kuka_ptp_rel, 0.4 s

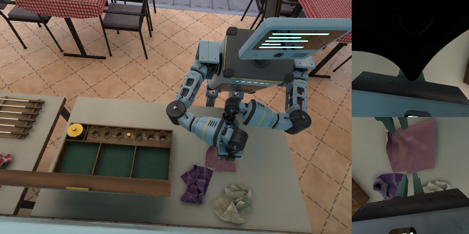R joints 108 28 -71 96 77 -103 -116, 539 -125 108, 7 -1 -100, 0 100 -1, 15. L joints 117 -8 -89 99 63 -99 104, 429 -123 106, 43 1 -90, 0 -100 -1, 11. Torso joints 370. Base. Camera 847 -415 1022, -50 3 -86, -5 100 6

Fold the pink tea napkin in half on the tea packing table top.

R: PTP_REL {A1 -0.61, A2 2.09, A3 -2.57, A4 1.42, A5 -1.26, A6 0.51, A7 -0.41}
R: GRIP(23.2)
L: PTP_REL {A1 -0.16, A2 0.05, A3 -0.14, A4 0.02, A5 -0.09, A6 0.13, A7 0.02}
SET_torso({t1 1.2})
